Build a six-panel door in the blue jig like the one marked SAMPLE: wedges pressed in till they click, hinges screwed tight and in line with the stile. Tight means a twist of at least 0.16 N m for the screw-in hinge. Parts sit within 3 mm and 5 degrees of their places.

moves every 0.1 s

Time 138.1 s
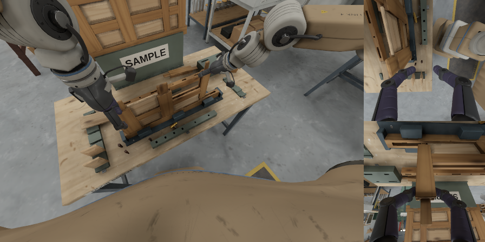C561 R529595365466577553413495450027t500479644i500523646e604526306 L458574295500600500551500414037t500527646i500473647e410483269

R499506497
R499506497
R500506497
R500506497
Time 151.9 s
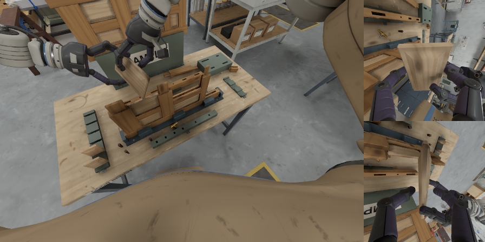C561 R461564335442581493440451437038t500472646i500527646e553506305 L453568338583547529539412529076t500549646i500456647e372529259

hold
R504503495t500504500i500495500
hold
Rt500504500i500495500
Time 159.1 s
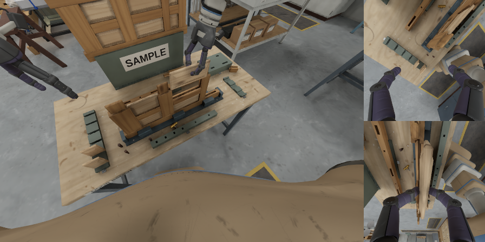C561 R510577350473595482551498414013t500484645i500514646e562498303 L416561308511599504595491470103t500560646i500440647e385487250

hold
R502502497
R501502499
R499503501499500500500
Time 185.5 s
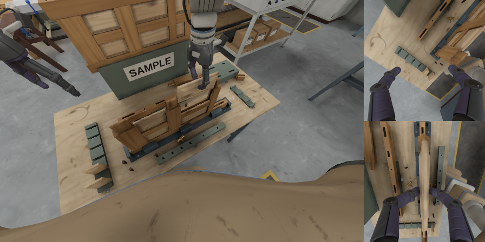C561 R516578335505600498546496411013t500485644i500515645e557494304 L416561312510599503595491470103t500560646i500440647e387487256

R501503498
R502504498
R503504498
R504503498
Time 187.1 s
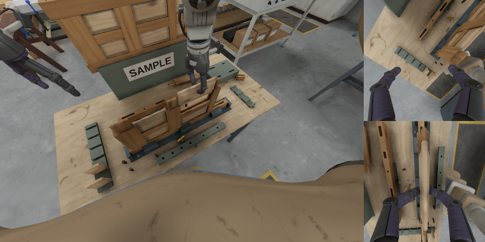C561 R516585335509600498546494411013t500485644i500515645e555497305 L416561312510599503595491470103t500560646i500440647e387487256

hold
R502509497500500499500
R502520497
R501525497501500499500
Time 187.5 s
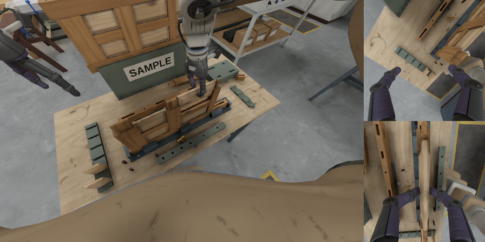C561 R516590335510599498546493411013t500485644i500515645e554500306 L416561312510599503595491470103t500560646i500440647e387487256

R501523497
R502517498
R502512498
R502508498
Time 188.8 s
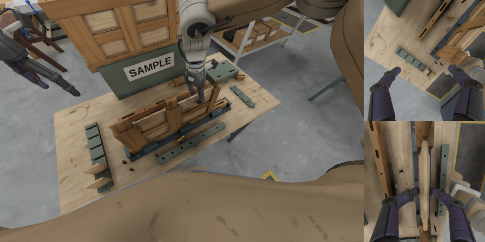C561 R516599335510599499546494411019t500482644i500518646e553506309 L416561312510599503595491470103t500560646i500440647e387487256

Rt500490501i500510500
hold
Ri500506500
Rt500498501
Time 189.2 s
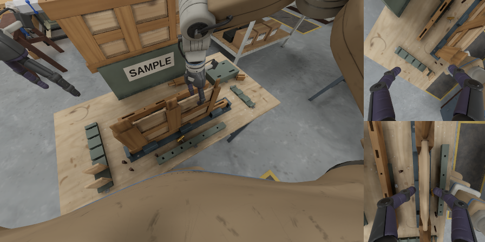C561 R516599335510599499546494411037t500473646i500526646e553506309 L416561312510599503595491470103t500560646i500440647e387487256

hold
R501499498
R501496498
R501491498
R500479498
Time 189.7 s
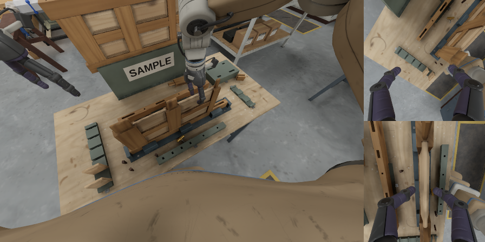C561 R516596335510599499546494411037t500473646i500526646e553505308 L416561312510599503595491470103t500560646i500440647e387487256

R499470498e492485490
R499476497
hold
hold
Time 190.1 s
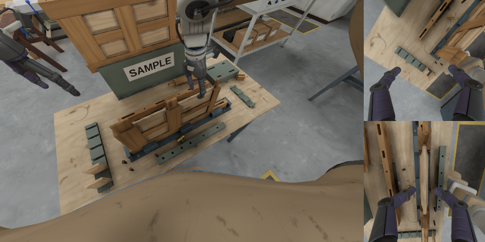C561 R515589335510599499546494411037t500473646i500526646e553499305 L416561312510599503595491470103t500560646i500440647e387487256

hold
R502500498
hold
R502493498500501500500t500499500i500501500
R502481498500502500500
R503471496501504501500
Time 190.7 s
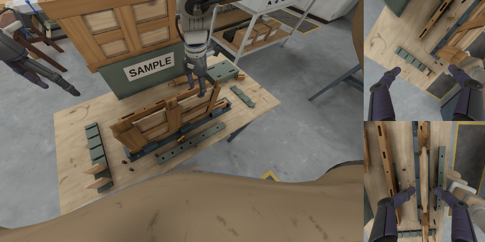C561 R515585335510599499545494411038t500472646i500527646e552497304 L416561312510599503595491470103t500560646i500440647e387487256

R503468492501507502500
R504475491501507501500
R503486494
R502496496500502500500
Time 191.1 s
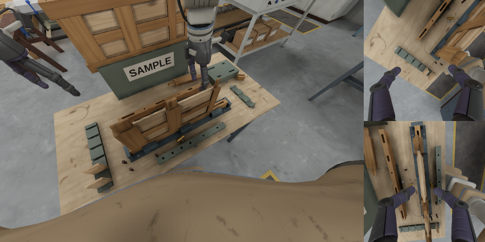C561 R515575333508600500538497407038t500472646i500527646e555492302 L416561312510599503595491470103t500560646i500440647e387487256

hold
hold
hold
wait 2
B500500504
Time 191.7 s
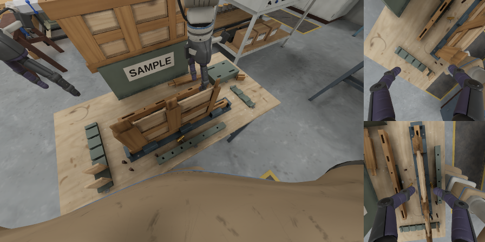C561 R515575333508600500537496407038t500472646i500527646e555492302 L416561312510599503595491470103t500560646i500440647e387487256

B500500512
B500500521
B500500530
B499500538
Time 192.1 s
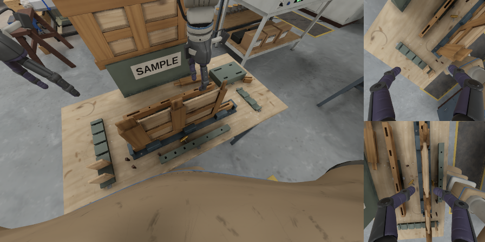C561 R515575333508600499537496407038t500472646i500527646e556492300 L416561311510599503595491470103t500560646i500440647e387487257

B499500547
L502499496 B499500554
B500500561
B500500568
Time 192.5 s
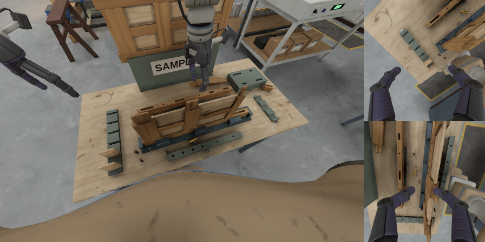C561 R515575332508600500537497407038t500472646i500527646e558491298 L416561310510599503595491470103t500560646i500440647e387487255

B500501572
R503501494 B500501577
B500500582
B500500585
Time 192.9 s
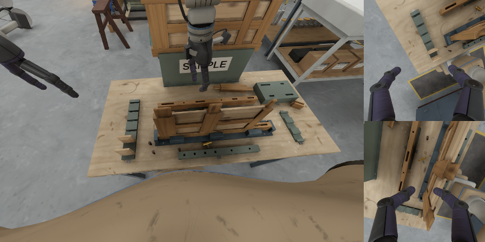C561 R515575331508600500537497407038t500472646i500527646e559491297 L416561309510599504595491470103t500560646i500440647e387487256

R503502496499500500500 L503500497 B500500586
B499500586
B499500585
B499500585
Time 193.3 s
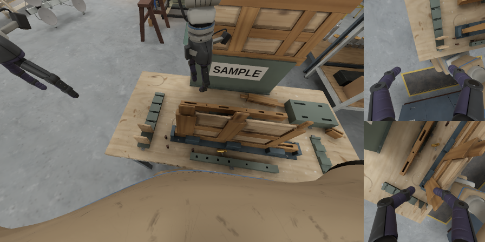C561 R515575331509600499537496407038t500472646i500527646e559491298 L416561310510599504595491470103t500560646i500440647e387487256

B499500584
B499501582
B499501577
B499500572
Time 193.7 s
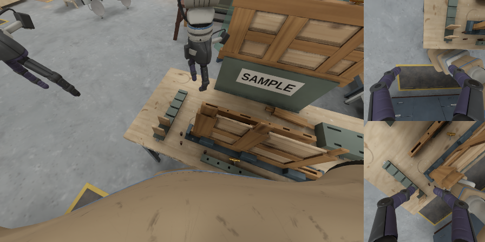C560 R515575334509600499537496407038t500472646i500527646e557492302 L416561312510599504595491470103t500560646i500440647e388487261

R501501503 B500500568
R501500504 B500500561
R501500502501500500500 B500500554
R501499499 B500500546
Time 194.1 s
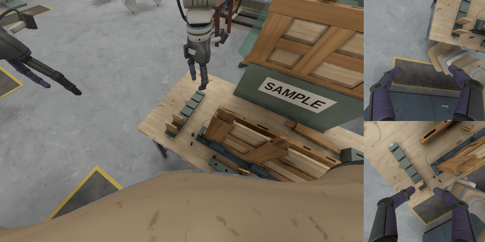C560 R515576335509600499537496407038t500472646i500527646e555493303 L416562313510599503595491470103t500560646i500440647e388487261

B500500538
B500500530
B500500520
B500500511
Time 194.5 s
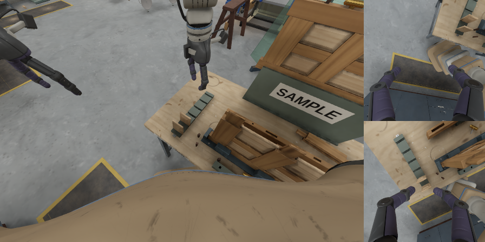C560 R515576335509600500537496407038t500472646i500527646e554493304 L416562313510599503595491470103t500560646i500440647e388487260

hold
hold
hold
R494518492502512502500
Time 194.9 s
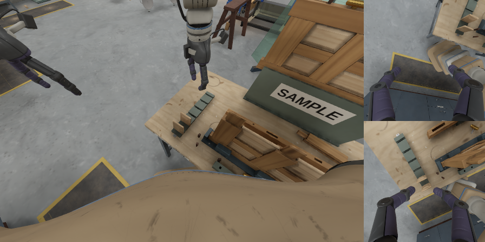C560 R515576335508600500536497407038t500472646i500527646e554493304 L415562313510599503595491470103t500560646i500440647e387487259

R487537486504524505500
R484548483504530507500
R484546484504531507500
R484547483503532508500
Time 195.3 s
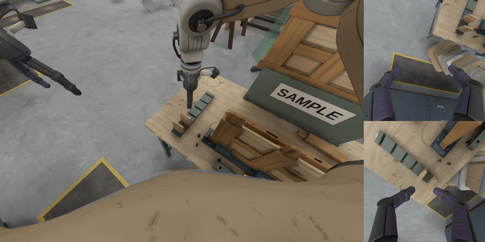C560 R507596329501600503494504400038t500472646i500527646e556505311 L415562313510599503595491470103t500560646i500440647e387487259

R484546482502531508500
R485547482502531508500
R485546484501530508500
R487541485501527508500e495533505
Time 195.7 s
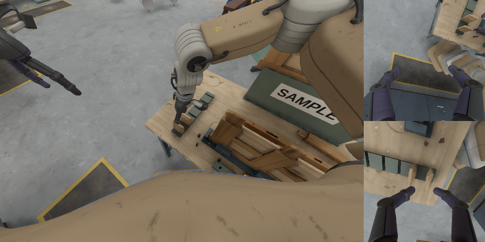C560 R501616322492600507452502412038t500472646i500527646e555521316 L415562313510599503595491470103t500560646i500440647e387487259

R490533488501522507500e497526503
R495520492500513504500e497519501
hold
hold
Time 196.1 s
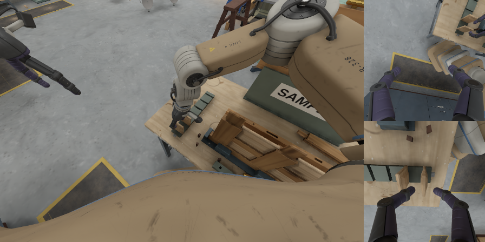C560 R498622320489599508439500421038t500472646i500527646e554528317 L415561313510599503595491470103t500560646i500440647e388487259

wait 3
R501498499
R501498500
R501498500
hold
hold
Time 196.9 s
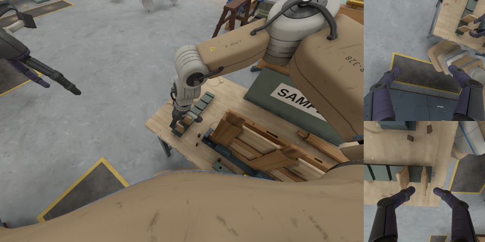C560 R498622320489599508439500421038t500472646i500527646e554528317 L415561313510599503595491470103t500560646i500440647e388487259

R500508499
R499517500
R499521500
R499518501501500501500
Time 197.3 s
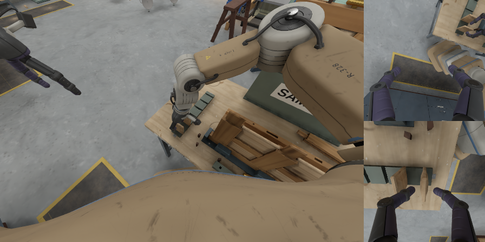C560 R498629320489599508439500421038t500472646i500527646e552532317 L415561313510599503595491470103t500560646i500440647e388487259

R499515500
R500512500t500505500i500496500
R501507500
Rt500505500i500496500
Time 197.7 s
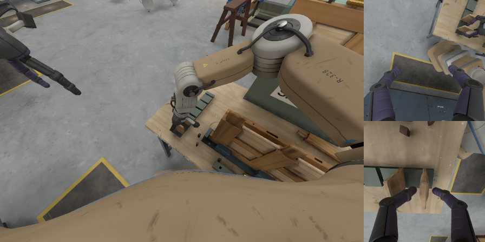C560 R497634321488599509439500421031t500476646i500524646e552536316 L415561313510599503595491470103t500560646i500440647e388487259

Rt500505500i500496500
Rt500505500i500496500
Rt500505500i500496500
Rt500505500i500496500
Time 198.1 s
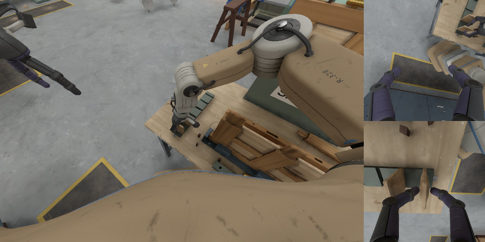C560 R497634321488599509439500421021t500482646i500520646e552537316 L415561313510599503595491470103t500560646i500440647e388487259

Rt500505500i500496500
Rt500505500i500496500
Rt500504498i500494498
Rt500514493i500479491
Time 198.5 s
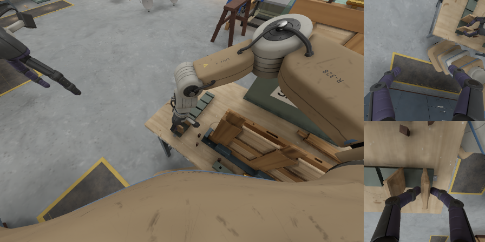C560 R497634321488599509439500421016t500485646i500518646e552536316 L415561313510599503595491470103t500560646i500440647e388487259

Rt500523487i500466481
R501497499t500525486i500463478
R501486499i500463479
R502472500500499500500
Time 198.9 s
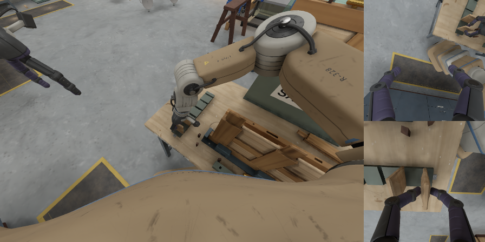C560 R497630321488599509439500421013t500487645i500517645e552535316 L415561313510599503595491470103t500560646i500440647e388487259

R505461502500497499500t500524487
R508455505500494499500e510465500
R517454512500488499500
R526460520499482499500
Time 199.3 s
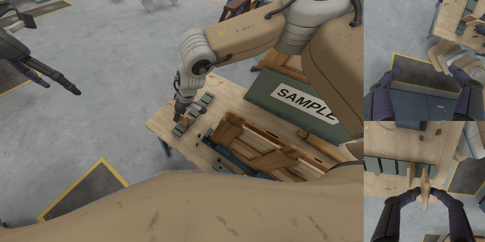C560 R502613325488599508450501414013t500487645i500517645e557523317 L416561313510599503595491470103t500560646i500440647e388487259

R535473528499475499500
R540488533500470499500
R543498535500467500500
R541502533500469500500
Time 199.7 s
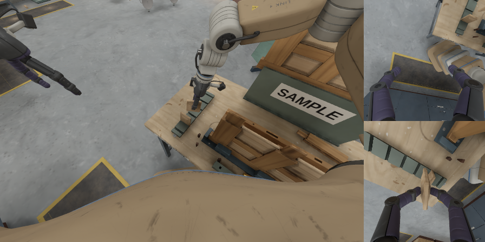C560 R517609338487599501489500401013t500487645i500517645e571517317 L415561313510599503595491470103t500560646i500440647e387487259

R526501520500480500500
R511500508
hold
hold
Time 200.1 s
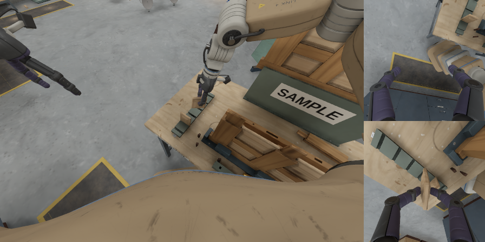C560 R522609342486599500502500400013t500487645i500517645e575516317 L415561313510599503595491470103t500560646i500440647e387487259

hold
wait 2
R500499498
hold
hold
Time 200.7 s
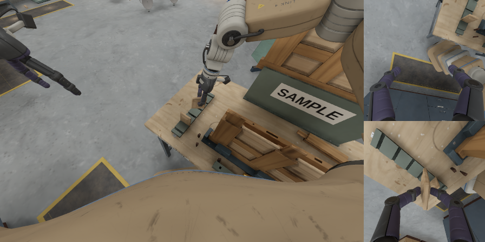C560 R521610342487599500501500400013t500487645i500517645e574517317 L415561313510599503595491470103t500560646i500440647e387487259

hold
B499498498
B497494490
B494487479
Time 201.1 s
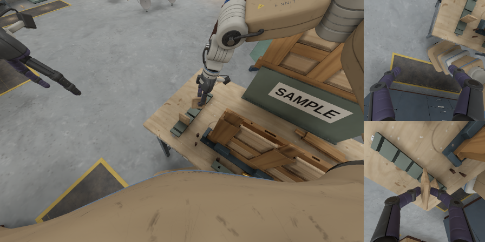C560 R522610342487599500501500400013t500487645i500517645e574517317 L416561313510599503595491470103t500560646i500440647e387487258

B491479467
B488471455
B485466445
B481460436
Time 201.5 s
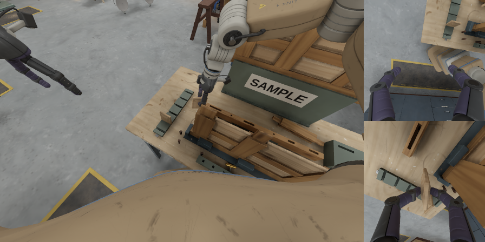C560 R522610342487599500501500400013t500487645i500517645e571516319 L416561313510599503595491470103t500560646i500440647e385487257

B479456429
B477453424
B476451420
B475449417
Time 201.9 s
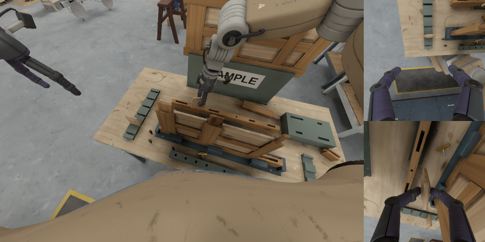C560 R522610342487599500501500400013t500487645i500517645e569516319 L415561313510599503595491470103t500560646i500440647e384487256

B475449416
B475450419
B476452422
B479456429
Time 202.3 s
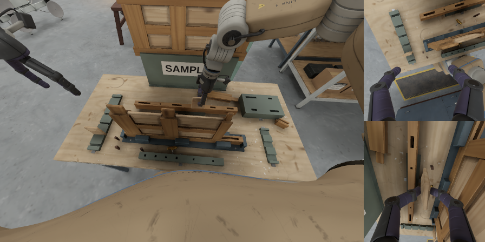C560 R521610342486599500501500400013t500487645i500517645e569516319 L415561313510599503595491470103t500560646i500440647e383487256

B481460435
B484466444
B486472454
B489478464
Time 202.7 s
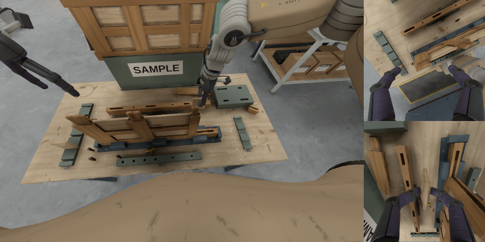C561 R521610339486599500501500400013t500487645i500517645e573516314 L416561310510599503595492470103t500560646i500440647e385487252

B493485477
B497493489
hold
hold
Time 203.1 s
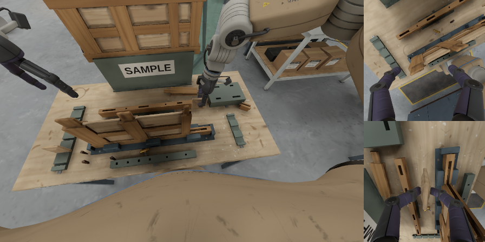C561 R522609338486599500501500400013t500487645i500517645e577516312 L416561309510599503595492470103t500560646i500440647e386487252

hold
hold
hold
R503502477500497500500 L502500497
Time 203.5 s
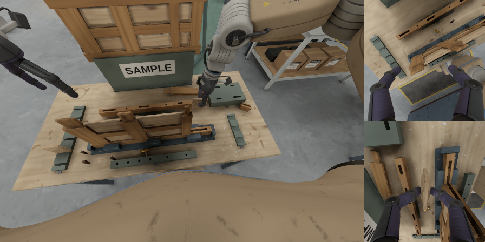C561 R522609338486599500502500400013t500487645i500517645e577515312 L416561309510599504595491470103t500560646i500440647e386487252

R504505458500494500500t500524488i500463478
R504507453500493500500
R503508458500494500500
R502510467499495500500
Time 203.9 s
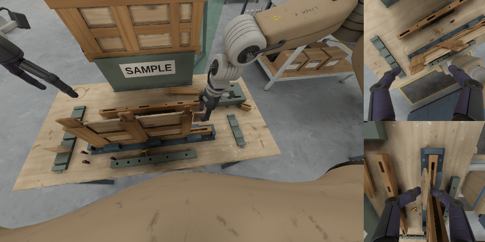C561 R523612321486599500511501401013t500487645i500517645e581516312 L416561309510599503595491470103t500560646i500440647e386487252

R501513476499497500500
R501515484499498500500
R500515489
R500509494
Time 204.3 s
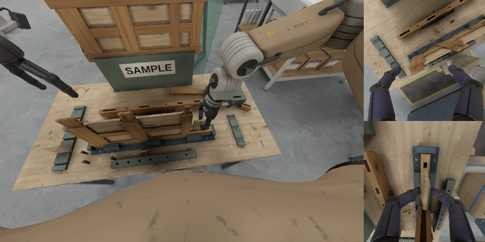C561 R523618315486599498513500401013t500487645i500517645e580520313 L416561309510599503595491470103t500560646i500440647e386487252

R501504497
hold
R501500498
R500500498
R496504499499499501500
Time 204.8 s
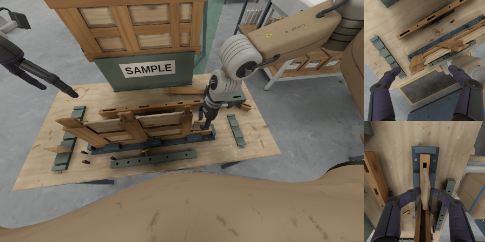C561 R523618315486599498513500401013t500487645i500517645e580521313 L416561309510599503595491470103t500560646i500440647e386487252

R492507500497499501500
R491507499
R493504497
R494502497
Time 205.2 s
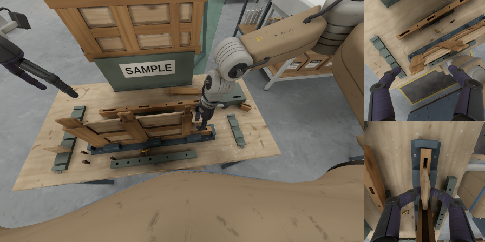C561 R520621315486599495514497401013t500487645i500517645e577523314 L416561309510599503595491470103t500560646i500440647e386487252

R495502497
R497504497
R500506498e493504501
R501507498
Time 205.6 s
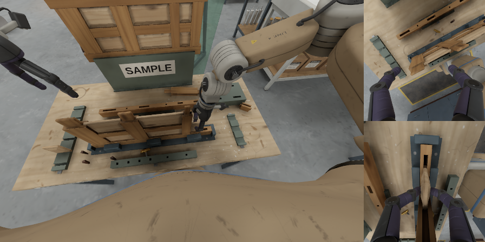C561 R518623315486599495514497401013t500487645i500517645e575524314 L416561309510599503595491470103t500560646i500440647e386487252

R501506498
R501505498
hold
R501500498
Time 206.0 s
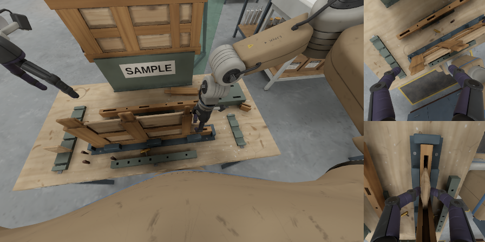C561 R518625315486599495514497401013t500487645i500517645e575526314 L416562309510599503595491470103t500560646i500440647e386487252

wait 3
R502500497
R503501497
L502500497
hold
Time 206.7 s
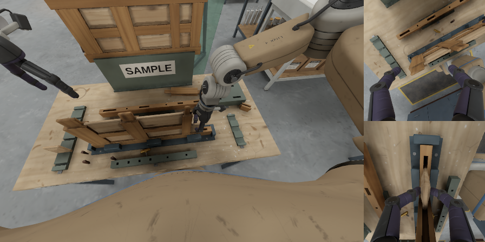C561 R518625315485599495514497401013t500487645i500517645e575526314 L416562309510599503595491470103t500560646i500440647e386487252

hold
Rt500520490i500467483
Rt500509496i500485494
R502500497t500499500i500501500
Rt500497500i500503500
R501500498t500496500i500505500
Rt500489500i500510500
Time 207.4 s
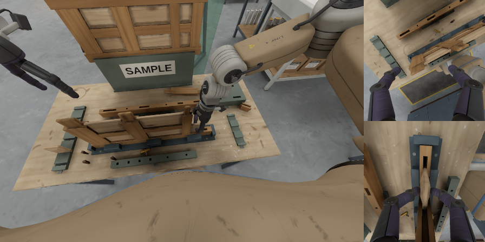C561 R518625315486599495514497401020t500483645i500520646e575526314 L416562309510599503595491470103t500560646i500440647e386487252

Rt500489501i500508501
Ri500504501
Rt500497500
hold
R501499498
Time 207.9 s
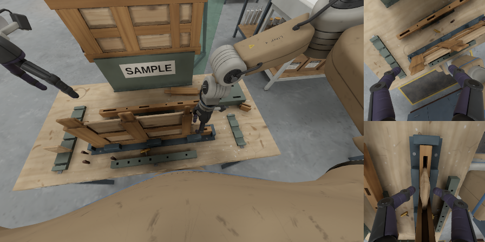C561 R518625315485599495514497401037t500473646i500526647e575526314 L416562309510599503595491470103t500560646i500440647e386487252

R502497498
R502493498
R504482499
R505471499
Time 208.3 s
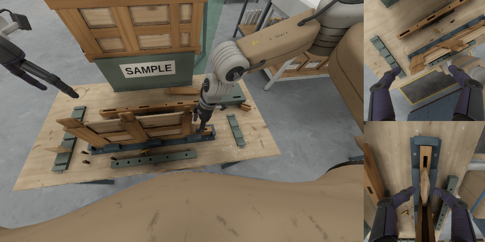C561 R519621315485599495514498401037t500473646i500526647e576523314 L416562309510599503595491470103t500560646i500440647e386487252

R504476498
R503489498
hold
hold
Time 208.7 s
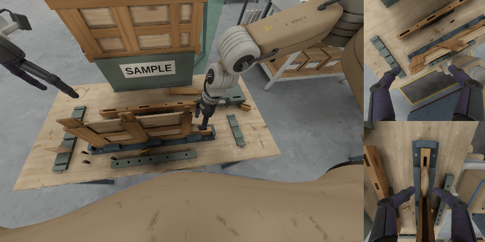C561 R520615316485599495514497401037t500473646i500526647e578519313 L416562309510599503595491470103t500560646i500440647e386487252

R520502504500505498500t500496500i500504500
R541503510499510497500t500495500i500506500
R553505514499513496500
R556507517499513496500
